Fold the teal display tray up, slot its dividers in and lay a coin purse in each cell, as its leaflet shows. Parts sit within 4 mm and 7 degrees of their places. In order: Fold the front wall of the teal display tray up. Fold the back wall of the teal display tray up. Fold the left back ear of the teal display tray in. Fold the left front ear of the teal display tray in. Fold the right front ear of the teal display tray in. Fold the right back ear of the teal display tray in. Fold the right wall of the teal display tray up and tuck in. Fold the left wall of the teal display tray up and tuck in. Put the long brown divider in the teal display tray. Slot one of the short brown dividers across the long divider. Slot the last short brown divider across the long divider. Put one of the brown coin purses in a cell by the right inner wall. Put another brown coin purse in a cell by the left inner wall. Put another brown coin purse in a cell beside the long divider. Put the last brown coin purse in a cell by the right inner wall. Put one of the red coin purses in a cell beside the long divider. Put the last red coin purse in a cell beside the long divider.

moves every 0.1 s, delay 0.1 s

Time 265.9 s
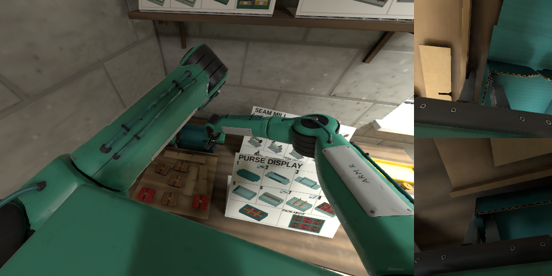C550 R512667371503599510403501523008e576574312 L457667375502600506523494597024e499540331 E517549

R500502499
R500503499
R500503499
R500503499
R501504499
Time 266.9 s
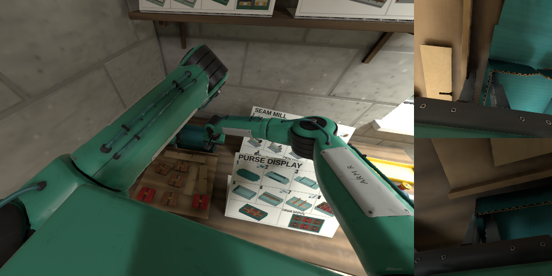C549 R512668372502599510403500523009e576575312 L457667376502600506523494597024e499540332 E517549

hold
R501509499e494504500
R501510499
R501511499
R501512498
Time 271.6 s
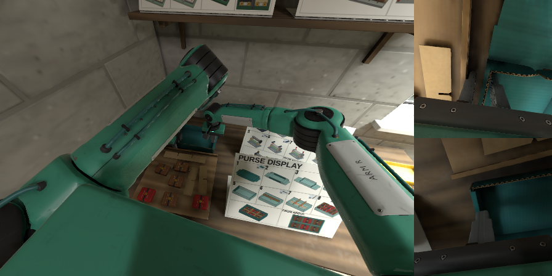C550 R510655375502600507403500523000e574568312 L457668375502600506523494597024e499540331 E517549

R501504498
R501504498
R501506498
R501508498
R501509498
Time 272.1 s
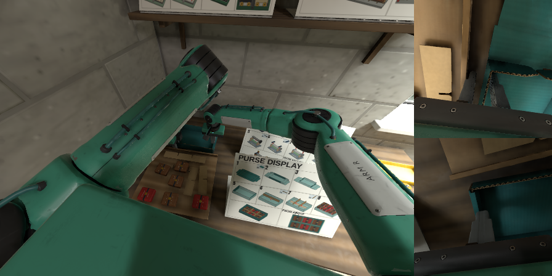C550 R510657375502600507403500523000e574570313 L457668375502600506523494597024e499540331 E517549

hold
hold
R502503498 L500486499
R502499498 L500472498
R502495498 L500465497
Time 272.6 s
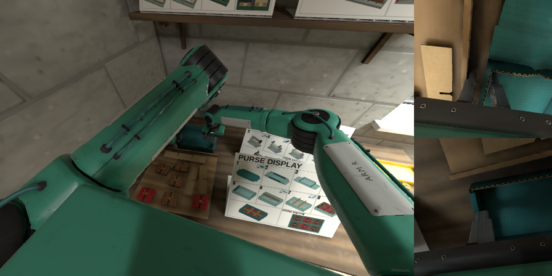C550 R510657376502600507403501523000e574570313 L457666375502600506523494597024e499539331 E517549

R501491498 L501467496
L501478497e501487494
hold
R500499499
hold
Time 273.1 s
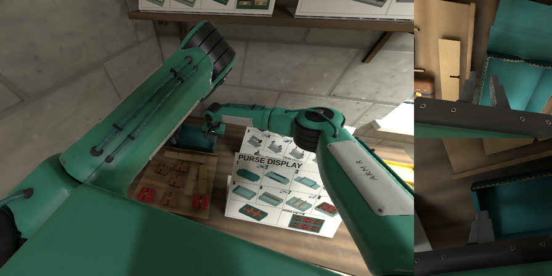C550 R511655375502600507403501523000e575568313 L457653374502600506523493597024e501529326 E517549

hold
L500499499
R500498498500500500526 L500498500500496499540
R500498496501500500500e500497500 L499498501500489498540
R501499495 L499498502500484498540
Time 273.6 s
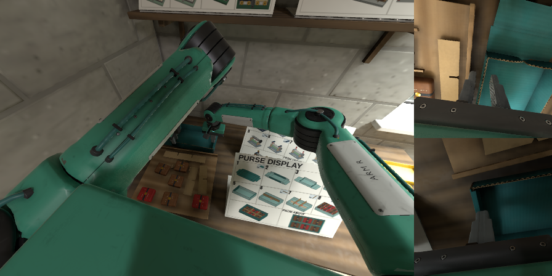C550 R511655375502600507403501523000e575568312 L456653375502600506521494598032e501529326 E517549

R501499494502500500500 L500497503499482498521
R501499494 L501497503499482497500
R501498494502500500500 L500497503499483497500
R501498494 L499498503499483497500
R501498495502500499500 L500498503499482497500
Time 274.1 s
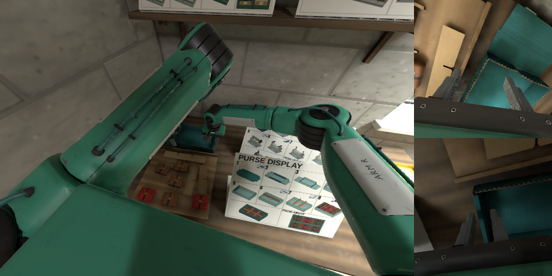C550 R511655373502600510403500523026e577566312 L456652377505600506490495599075e500530327 E517549

R501499495 L500498503499482498500
R500499494501500500500 L500497503500482498500
R500499494502500500500 L501497503500483497500
R501498494 L500496502499483497500
R501500495 L499497503498482497500
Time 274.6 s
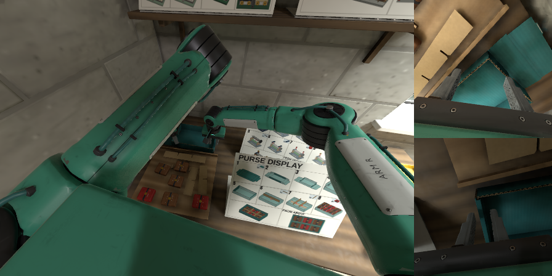C550 R511654370503599512403500523026e579565312 L456651379508600506459497591075e499531328 E517549

R501504497 L497499503498482496500e491503507
R501507499 L496500504498482496500
R500508499 L495500504497483496500
R500508499 L496500504497483496500
R501507499 L496500503497483496500
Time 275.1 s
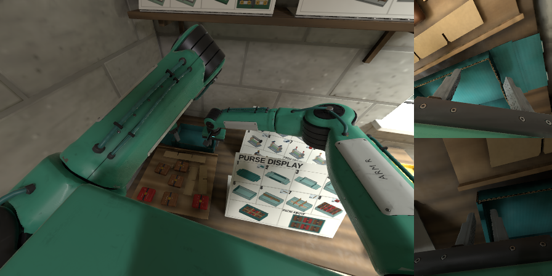C550 R511657369503599513403500523026e579566312 L454651381512599505432505573075e496532331 E517549

R501507499 L496500503497483496500
R500507498e496504500 L496500503497483496500
R500508498 L496500504497482496500
R500507500501500500500 L496500504497482496500
R501508499 L496500504497482496500
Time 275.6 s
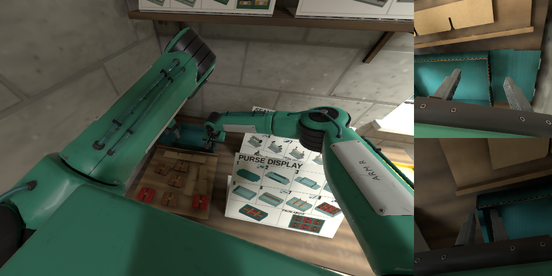C550 R511661370503599513403500523026e578568312 L452652384518598504413514547075e491533334 E517549

R501507499 L496500504497483496500e488502507
R501506499 L498499503498487497500
L499499501
L501499499500498499500
hold
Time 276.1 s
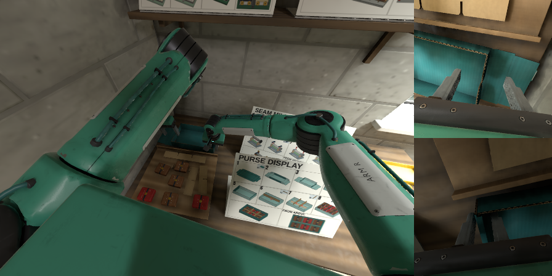C550 R511665370503599513403500523026e577571312 L450653386523597505405521523075e487534336 E517549

hold
R501499499500500500474
hold
hold
hold
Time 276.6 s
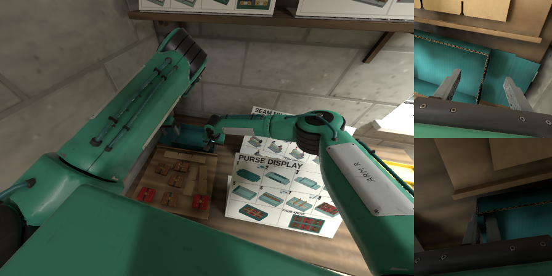C550 R511665370503599513403500523009e577571312 L450653386523597505405522522075e487534337 E517549

hold
hold
R509497496 L500499499
R518495494 L499500499
R523494494
R523494494 L500500498
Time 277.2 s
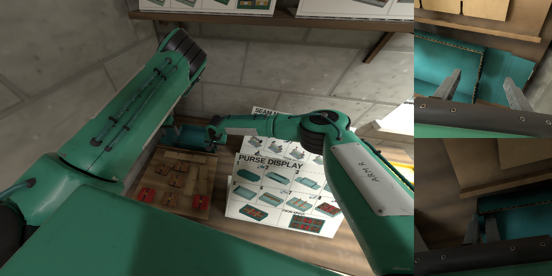C550 R514665369503599513403500523009e581570311 L450653386523597505405522522075e487534337 E517549

R520494494e516493497 L500502499
R518494494 L499505499
R517494495 L499507499
R517494495 L499508498
R511495497 L500509498e504516501
